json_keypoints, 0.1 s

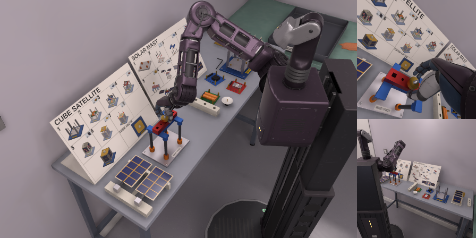R 455 -111 187, 0 0 -100, 75 -66 0, 38, tips 11 14 104, 20 64 105, 5 64 105, -9 34 52, -18 33 47. Base. Camera 347 788 1099, 4 -70 -71, -100 -6 0
{"arm": {"points": [455.2, -111.1, 307.0, 433.0, -92.2, 187.1, 476.3, -130.7, 186.9], "thumb": [11.2, 13.7, 104.3], "index": [20.1, 64.1, 104.9], "middle": [5.5, 64.3, 105.0], "ring": [-8.6, 34.2, 51.7], "little": [-18.0, 32.8, 46.7]}, "base": [0.0, 0.0, 0.000]}

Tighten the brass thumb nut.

{"arm": {"points": [455.0, -111.0, 306.9, 433.0, -94.2, 187.0, 475.8, -128.4, 186.8], "thumb": [12.6, 17.3, 103.8], "index": [20.0, 64.0, 104.9], "middle": [5.6, 64.1, 104.9], "ring": [-8.7, 34.2, 55.3], "little": [-17.4, 32.8, 49.4]}, "base": [-0.1, -0.1, 0.000]}
